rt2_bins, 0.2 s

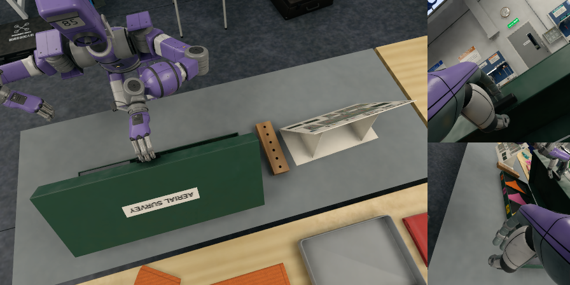R 358 -257 213, 0 0 -100, 42 91 0, 18, tips 15 30 124, 21 63 125, 4 63 125, -13 63 122. L 684 114 296, 69 0 -72, -72 0 -69, 25, tips 15 -27 124, 21 -67 125, 4 -67 126, -13 -67 121. Base. Camera 991 280 1022, -37 8 -93, 27 96 -2

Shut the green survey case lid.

0 128 128 128 128 128 128 208 128 128 128 128 128 128 128 128 128 128 128 128 124 129 124 128 123 128 191 128 128 128 128 128 128 128 128 128 128 128 128 128 128 128
